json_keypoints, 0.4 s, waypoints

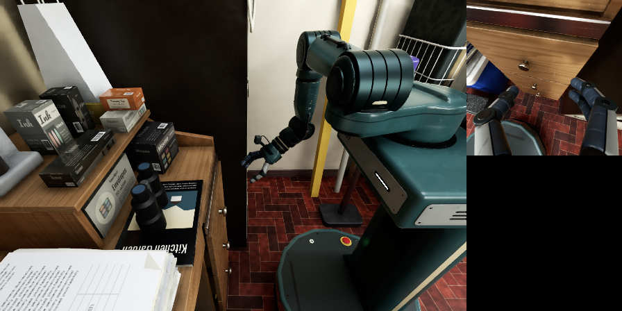R 377 -177 210, 74 20 -64, 27 -96 0, 70, tips 0 -42 123, 10 42 123, -10 41 123. Camera 401 395 709, 4 -80 -60, -100 -2 -3
{"arm": {"points": [288.6, -201.3, 287.6, 365.3, -133.7, 210.3, 389.2, -220.0, 210.6], "thumb": [0.0, -42.4, 122.6], "index": [9.7, 41.9, 123.2], "middle": [-9.7, 41.1, 123.1]}}

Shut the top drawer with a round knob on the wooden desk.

{"done": true}
